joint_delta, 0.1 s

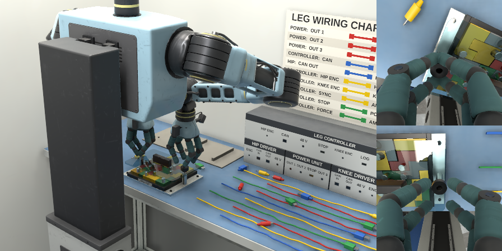R joints 66 17 -104 113 -120 80 11, 283 7 93, 0 1 -100, 0 -100 -1, 20, tips 19 -18 131, 19 18 131, -19 18 131, -19 -18 131. L joints 67 61 -111 131 -128 68 11, 283 195 69, 0 -1 -100, 36 -93 1, 0, tips 19 3 130, 19 -6 131, -19 -5 130, -19 5 130. Torso joints 853. Base. Camera -854 -944 787, 72 59 -37, 64 -77 1

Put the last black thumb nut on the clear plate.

R500500500500500500500501t500500500i500500500m500499500r500500500 L523496476498506491295500t499475483i500536470m500536471r500464471 B500500500
